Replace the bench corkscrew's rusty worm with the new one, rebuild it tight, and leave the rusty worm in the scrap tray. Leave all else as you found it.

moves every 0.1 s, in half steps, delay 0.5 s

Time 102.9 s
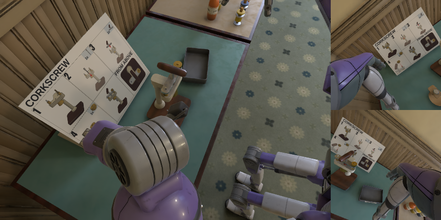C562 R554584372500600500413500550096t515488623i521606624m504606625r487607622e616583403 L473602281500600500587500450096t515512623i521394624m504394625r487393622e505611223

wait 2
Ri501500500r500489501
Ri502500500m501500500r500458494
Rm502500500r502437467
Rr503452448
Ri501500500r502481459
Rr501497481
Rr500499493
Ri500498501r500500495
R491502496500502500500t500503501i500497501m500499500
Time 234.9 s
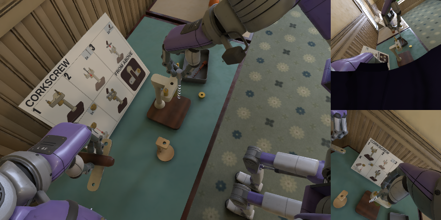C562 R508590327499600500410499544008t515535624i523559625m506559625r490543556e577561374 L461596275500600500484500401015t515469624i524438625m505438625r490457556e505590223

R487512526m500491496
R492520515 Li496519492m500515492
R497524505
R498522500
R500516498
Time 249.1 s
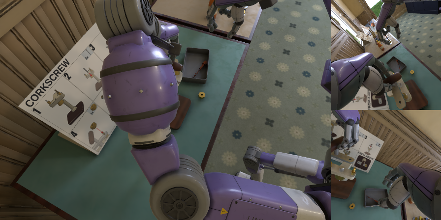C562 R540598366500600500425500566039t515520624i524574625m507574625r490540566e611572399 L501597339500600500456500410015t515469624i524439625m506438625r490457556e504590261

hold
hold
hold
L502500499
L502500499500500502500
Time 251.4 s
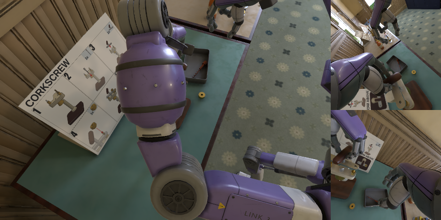C562 R540598366500600500425500566039t515520624i524574625m507574625r490540566e611572399 L504603342495600500457498410015t515469624i524439625m506438625r490457556e503594262

hold
L500500500
L500504500
L500506500
L500506500
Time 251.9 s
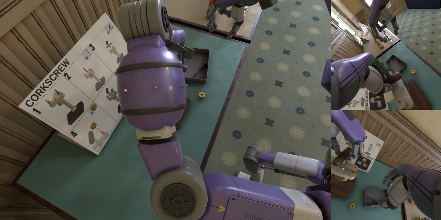C562 R540598366500600500425500566039t515520624i524574625m507574625r490540566e612571399 L503604342495600500457498410015t515469624i524439625m506438625r490457556e503593260

L500506500
L500506500
L500506500t503468486i497518493
L502504500
L500504500
L500506500
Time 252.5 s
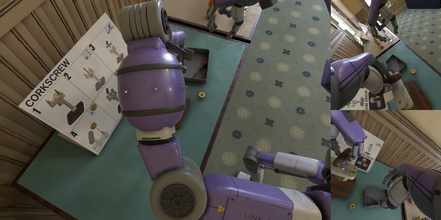C562 R540598366500600500425500566039t515520624i524574625m507574625r490540566e612571399 L503605342495600500457498410015t515469624i524439625m506438625r490457556e503595260

hold
hold
hold
L500502500
L500504500
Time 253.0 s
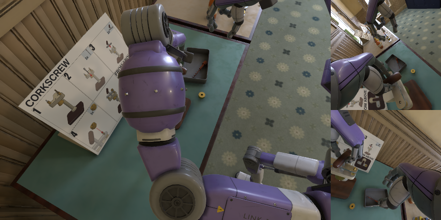C562 R540598366500600500425500566039t515520624i524574625m507574625r490540566e612571399 L504607342495600500457498410015t515469624i524439625m506438625r490457556e503596260

L500506500
L500506500
L500506498
L500506498
hold
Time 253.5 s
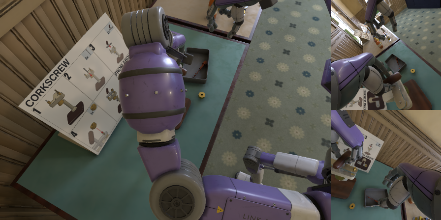C562 R540598366500600500425500566039t515520624i524574625m507574625r490540566e612571399 L504608342495600500457498410015t515469624i523439625m506438625r490457556e503596260

hold
Lt502483494i498510497m500507497
Lt500501500i500501500m500501500
Li500499500m500499500
Lt500501500i500499500m500499500
Lt500501500i500498500m500498500
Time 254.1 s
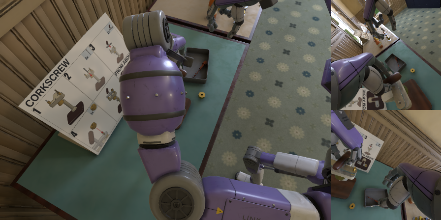C562 R540598366500600500425500566039t515520624i524574625m507574625r490540566e612571399 L504609342495600500457498410016t515469624i523438625m506438625r490457556e503597259

Lt500502500i500498500m500498500
L500502500t500509500i500492500m500491500r500502504
Lt500511500i500489500m500488500r500501505
Lt500508500i500492500m500492500r500501505
Lr500501505
Lr500501504
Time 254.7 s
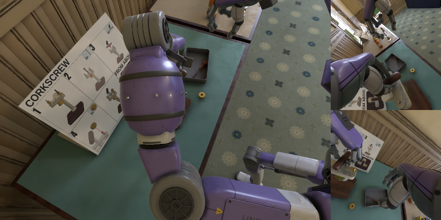C562 R540598366500600500425500566039t515520624i524574625m507574625r490540566e612571399 L504610342495600500457498410022t515472624i524435626m506434625r490457556e503597259

Lr500501504
hold
hold
L500494500
L500486502500500498500t501501500i500498499m500499500
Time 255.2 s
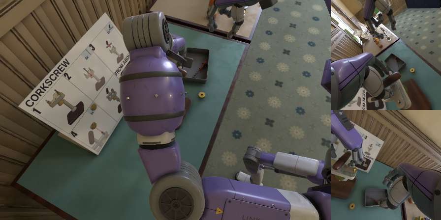C562 R540598366500600500425500566039t515520624i524574625m507574625r490540566e612571399 L504610342495600500457498410042t514482624i524425626m506424625r490459564e503597259

L500474502499502496500
L498464500499502496500t500503500i500497500m500497500
L495454495501500496500
L489456485501498496500t500503500i500497500m500497500
L475468461501494496500t500504500i500496500m500496500
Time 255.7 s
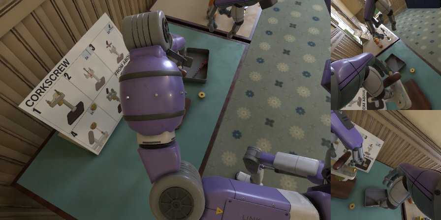C562 R540598366500600500425500566039t515520624i524574625m507574625r490540566e612571399 L504608342496600500457498410043t515482624i524425625m506424625r490460566e503597260

L465484436500490498500t500503500i500498500m500498500
L461494426500486500500t500506500i500494500m500494500
L459496424500486500500t500502500i500498500m500498500
L459498426498486500500t500507500i500493500m500494500e498502435
L457498425498486500500t500502500i500498500m500498500
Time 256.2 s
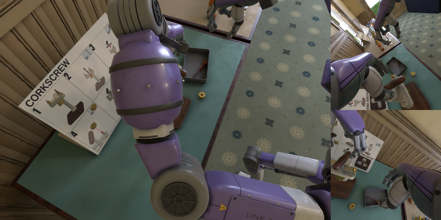C562 R540598366500600500425500566039t515520624i524574625m507574625r490540566e612571399 L501598338500600500458500409052t515486624i524420625m506419625r490460566e503591259

L453498424500486500500t500507500i500494500m500494500
L451500422500486500500t500502500i500499500m500498500
L457498423498486500500t500507500i500494500m500494500
L464494423498486500500t500502500i500498500m500498500
L463492425500486500500t500506500i500493500m500493500
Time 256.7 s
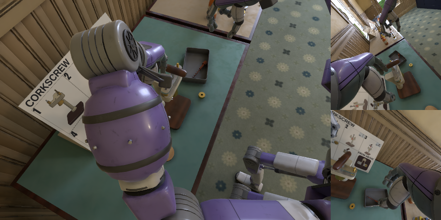C562 R540598366500600500425500566039t515520624i524574625m507574625r490540566e612571399 L489597318500600500471500404065t515493624i524413625m506413625r490460566e502593242

L460490428500486500500t500502500i500498500m500498500e512492453
L461492433500488500500t500507500i500493500m500493500
L467494442500490502500t500502500i500498500m500498500
L473496452498490501500t501506500i500494500m500493500
L479498462498492500500t501503500i500498500m500497500
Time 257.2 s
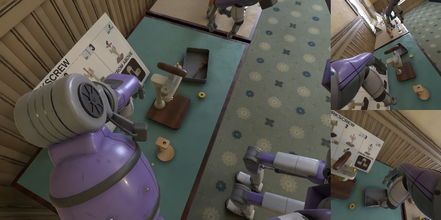C562 R540598366500600500425500566039t515520624i524574625m507574625r490540566e612571399 L478596297500600501484501401078t515500624i524407625m506407625r490460566e503594228

L488498474500496500500t500507499i500494499m500493500
L493498486500496500500m500495500
L497500495t500503499
hold
hold
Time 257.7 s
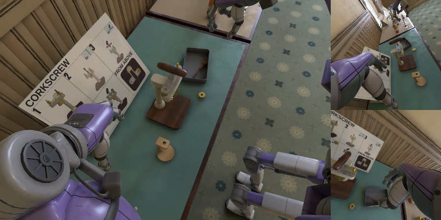C562 R540598366500600500425500566039t515520624i524574625m507574625r490540566e612571399 L469594282500600500493500400094t515508624i524399626m506399625r490460566e505593220

L500500500
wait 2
R500506500
R499514498
R497524497500496500500
R495534495500494500500
R494544490500494500500
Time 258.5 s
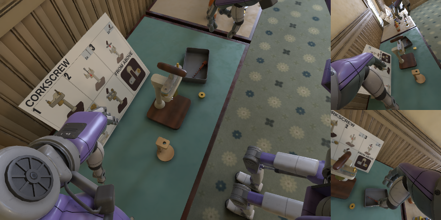C562 R540598366500600500425500566039t515520624i524574625m507574625r490540566e612571399 L468594280500600500495500400096t515512623i524395624m506394625r490460566e506592219

R491556485500492500500
R491572485500490502500
R493584488500490502500
R493590488500488500500
R493592486500488500500e496538507
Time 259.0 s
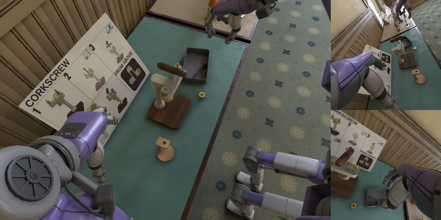C562 R539605365500600500423500563039t515520624i524574625m507574625r490540566e611575400 L468594280500600500495500400096t515512623i524395624m506394625r490460566e506592219

R494592484500488500500
R492590484498488500500
R493586486
R494582490500496502500
R497576495
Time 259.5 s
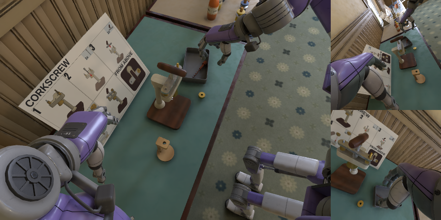C562 R537628361500600501417500555039t515520624i524574625m507574625r490540566e610585402 L468594280500600500495500400096t515512623i524395624m506394625r490460566e506592219

R500568500500500500500
R500556502e496522499
R500548502
R501538502
R502530500
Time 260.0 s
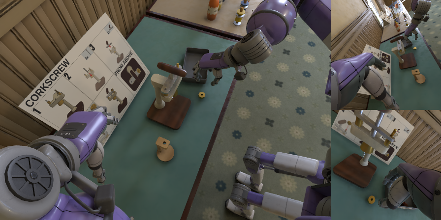C562 R535651358500600500413500550039t515520624i524574625m507574625r490540566e607597403 L468594280500600500495500400096t515512623i524395624m506394625r490460566e506592219

R502522500
R500514498
hold
R500502500
hold
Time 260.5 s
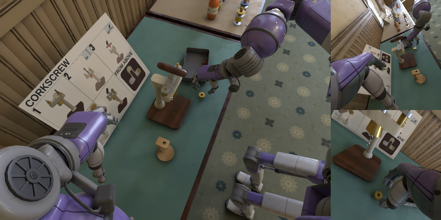C562 R535663358500600500413500550039t515520624i524574625m507574625r490540566e606603403 L468594280500600500495500400096t515512623i524395624m506394625r490460566e506592219

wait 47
R498504500
R498508500t500501500i500499500m500499500
R498514500
R498520500t500502500i500498500m500498500
R498522500t501504500i500498500m499498500
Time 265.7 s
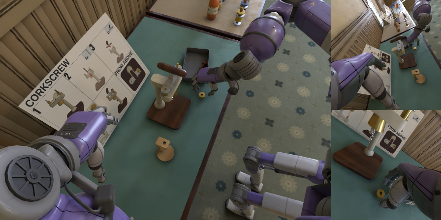C562 R535665358500600500413500550039t515520624i524574625m507574625r490540566e606604402 L468594280500600500495500400096t515512623i524395624m506394625r490460566e506592219

R500522502t500501500i500499500m500499500
R500518500
R500512500
hold
hold
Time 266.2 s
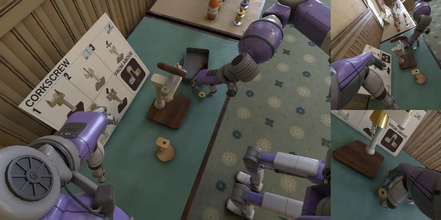C562 R535669358500600500413500550035t515522624i524572625m506572625r490540566e605606402 L468594280500600500495500400096t515512623i524395624m506394625r490460566e506592219

Rt500502500i500497500m500497500
Rt500504500i500495500m500495500
Ri500495500m500495500
Rt500504500i500495500m500495500
Rt500504500i500495500m500495500
Rt500504500i500495500m500495500
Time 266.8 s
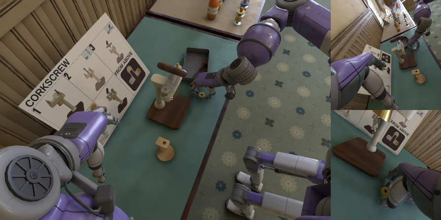C562 R535672358500600500413500550035t515522624i524572625m507572625r490540566e605608402 L468594280500600500495500400096t515512623i524395624m506394625r490460566e506592219

Rt500499500m499500500
Rt500506499i500497499m499497499r500500499
Rt501513496i499495498m499494497r500500497
Rt501516496i499494498m500493497
Rt501512497i499495499m500495498r500500497
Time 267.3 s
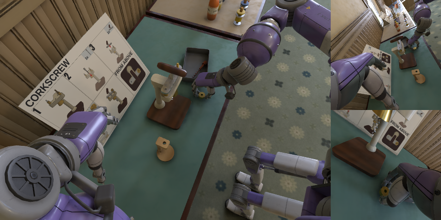C562 R535672358500600500413500550023t515527624i524564626m507564626r490540566e605608402 L468594280500600500495500400096t515512623i524395624m506394625r490460566e506592219

Ri499495498r500500497
Rr500500497
Rm500494498r500500497
Rt501512497r500501497
Ri499494499
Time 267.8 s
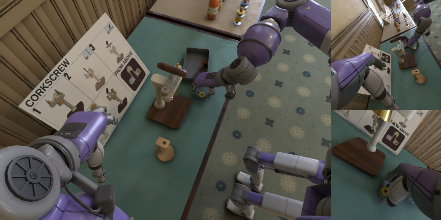C562 R535672358500600500413500550020t515528624i524563625m506563625r490540563e605608402 L468594280500600500495500400096t515512623i524395624m506394625r490460566e506592219

Rr500501498
Rt501513496i499494498
Rr500501498
Rm500493497
Ri499493498r499501499
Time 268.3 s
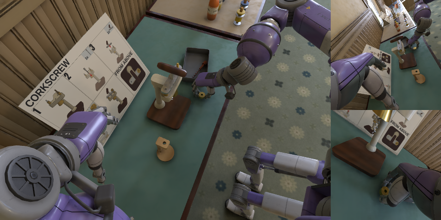C562 R535672358500600500413500550020t515528624i524563625m506563625r490541558e605608402 L468594280500600500495500400096t515512623i524395624m506394625r490460566e506592219

Rt500513497
Rt500514496
hold
Rm500493497
Rt501515496i498493498
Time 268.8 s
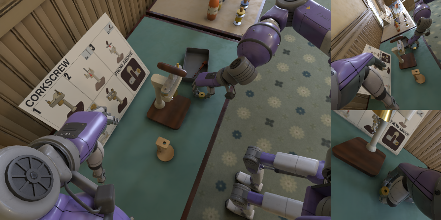C562 R535672358500600500413500550020t516529624i524563625m506563625r490542556e605608402 L468594280500600500495500400096t515512623i524395624m506394625r490460566e506592219

hold
hold
hold
hold
hold
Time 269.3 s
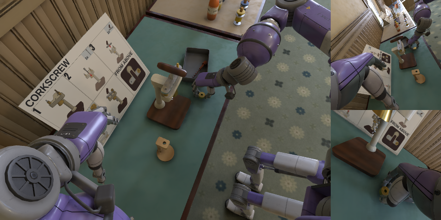C562 R535672358500600500413500550019t515529624i524563625m506563625r489543555e605608402 L468594280500600500495500400096t515512623i524395624m506394625r490460566e506592219

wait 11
R500494500
R498486500
R500476500t500515496i499492498
R502466499
R502456500
R500446502
R501434502
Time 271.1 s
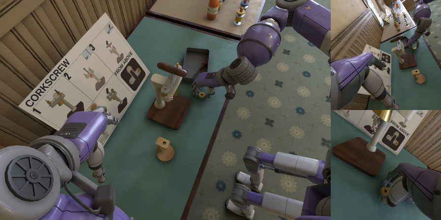C562 R535671358500600500413500550019t515529624i523563625m506563625r489543555e605607402 L468594280500600500495500400096t515512623i524395624m506394625r490460566e506592219

R502424500e504454501
R502420500
R502418500
R500418500
R496416499
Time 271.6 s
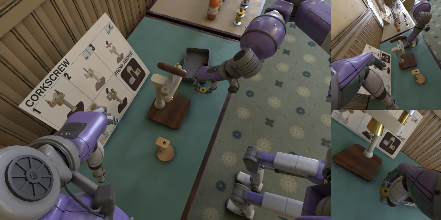C562 R535660358500600500413500550019t515529624i524563625m506563625r489543555e607601403 L468594280500600500495500400096t515512623i524395624m506394625r490460566e506592219

R492414500500492500500
R487412501500486500500
R484414500500482500500e504458493
R478418497500482500500
R472420495500482500500
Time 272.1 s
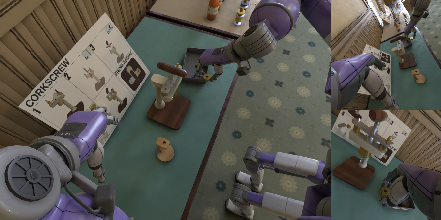C562 R535638358500600500413500550019t515529624i524563625m506563625r489543555e608589402 L468594280500600500495500400096t515512623i524395624m506394625r490460566e506592219

R468428494500484500500
R457452489500484500500
R446472486500484500500
R440490485500486500500
R442498484500486502500
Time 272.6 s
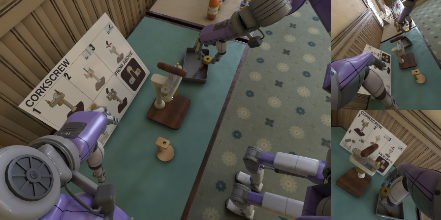C562 R531614358500600500407500538019t515529624i524563625m506563625r489543555e607579400 L468594280500600500495500400096t515512623i524395624m506394625r490460566e506592219

R448500485500488502500
R454502486500490502500
R467510492502494500500
R478518497502496500500
R492522500500498502500
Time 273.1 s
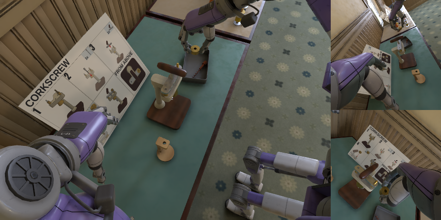C562 R517605355501600500403501524019t515529624i524563625m506563625r489543555e596576396 L468594280500600500495500400096t515512623i524395624m506394625r490460566e506592219

R500522502
R501516502
R500510500e504498501
hold
hold
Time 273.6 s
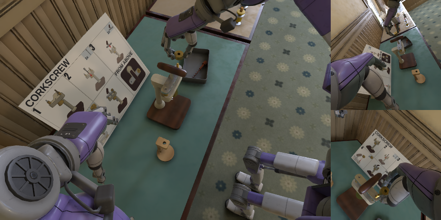C562 R508607353500600501401500517019t515529624i524563625m506563625r489543555e590578393 L468594280500600500495500400096t515512623i524395624m506394625r490460566e506592219

hold
hold
hold
hold
hold
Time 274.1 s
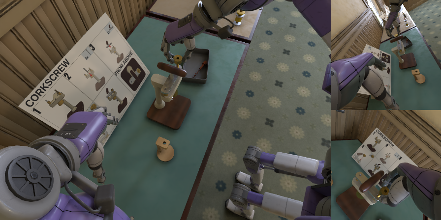C562 R508611353500600500401500516019t515529624i524563625m506563625r489543555e591579394 L468594280500600500495500400096t515512623i524395624m506394625r490460566e506593219

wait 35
Ri499492497m500494498
hold
hold
hold
hold
hold
hold
hold
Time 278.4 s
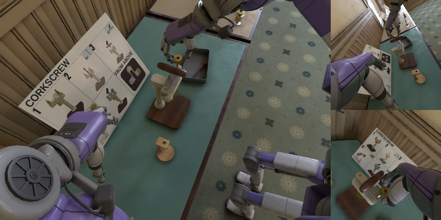C562 R508611353500600500401500516019t515529624i524562625m506563625r489543555e591579394 L468594280500600500495500400096t515512623i524395624m506394625r490460566e506593219

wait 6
Rt502516496
hold
hold
hold
hold
R500502500
R500506500
R500508500
R500508500
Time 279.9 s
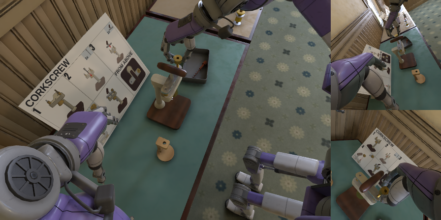C562 R508611353500600500401500516019t515529624i524563625m506563625r489543555e591579394 L468594280500600500495500400096t515512623i524395624m506394625r490460566e506593219

R500506498
R500506498
R502506500
R502506500
R500506500
R500504500
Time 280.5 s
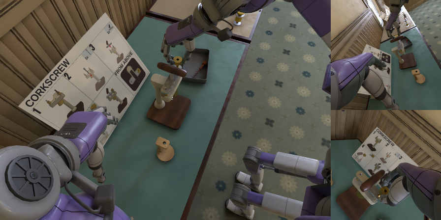C562 R508612352500600500401500516019t515529624i524563625m506563625r489543555e591580394 L468594280500600500495500400096t515512623i524395624m506394625r490460566e506593219

R500502500
hold
hold
hold
hold
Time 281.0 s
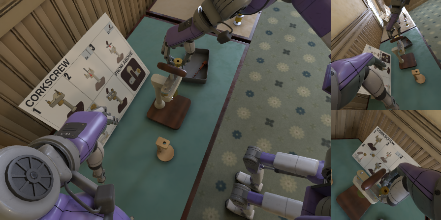C562 R508614353500600500401500516019t515529624i524563625m506563625r489543555e591580394 L468594280500600500495500400096t515512623i524395624m506394625r490460566e506593219

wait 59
R500502500t502516494i498493498m500493497
R500506502
R500506502
R500506500
R500506500
R500508500
R500506500
Rt500515496
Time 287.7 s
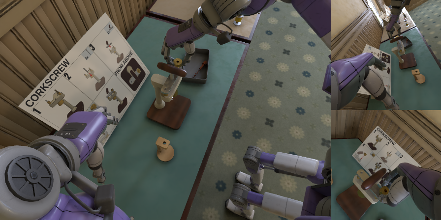C562 R508615353500600500401500516019t516530623i523564625m506563625r489543555e591581394 L468594280500600500495500400096t515512623i524395624m506394625r490460566e506593219

hold
hold
hold
hold
hold
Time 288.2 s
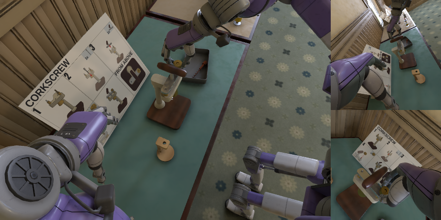C562 R508616353500600500401500516019t516529623i523564625m506563625r489543555e592582395 L468594280500600500495500400096t515512623i524395624m506394625r490460566e506593219

hold
hold
hold
hold
hold
Rt499516495i499492498
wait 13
Rt498515495m499494498
hold
hold
hold
hold
hold
hold
hold
hold
R500500500500520498500t499517494i499491497m500493497
R500500500500542498500t499519494m500492497
R500500502500550500500t500519494i499490497
R500500502500552500500m500491497
R500502502500550500500t502519494i498491497
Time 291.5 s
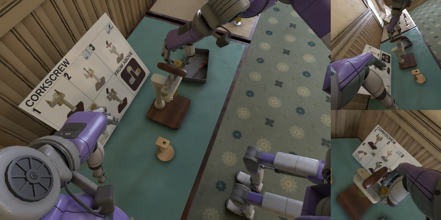C562 R508616353500600500401500516019t515529624i524563625m506563625r489543555e591582395 L468594280500600500495500400096t515512623i524395624m506394625r490460566e506593219

R501502502502550500500
R502502500502550499500
R502502500500550498500
R502502500500550500500e473478467
R501500502500548500500t502515496i499493498m500493498e480466466
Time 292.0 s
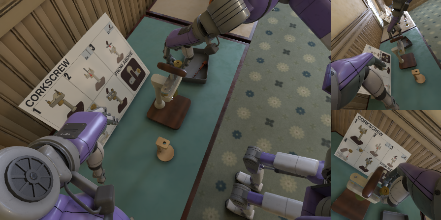C562 R508617353500600500415500553019t513529623i525562625m506564625r489543555e585578389 L468594280500600500495500400096t515512623i524395624m506394625r490460566e506593219

R501500502500530500500t500505499i499498499m500498499
Rt499500500i500501500m500501500
Rt499499500i500501500m500502500
Rt500499500i500502500m500502500
Rt500498500i500502500m500503500
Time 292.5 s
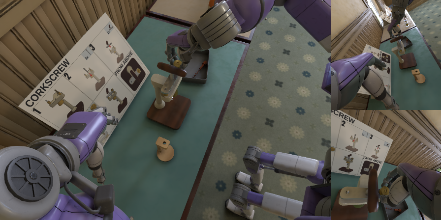C562 R508617353499600500449499586019t514529624i524563625m506563625r489543555e577572381 L468594280500600500495500400096t515512623i524395624m506394625r490460566e506593219

Rt500495500i500506500m500506500r500499502
Rt501495500r500499505
Rt501498500i499504500r501497506
Rr501498506
R500500498500494500500r500499505
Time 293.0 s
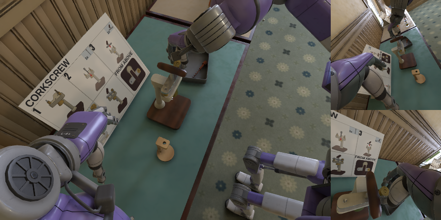C562 R508617353500600500457499590024t514526624i524565625m506566625r489543555e576571380 L468594280500600500495500400096t515512623i524395624m506394625r490460566e506592219

R500500498500464500500r500500504
R500498500500430500500
R501498502498416500500
R500498500498414500500
R500498500500414500500
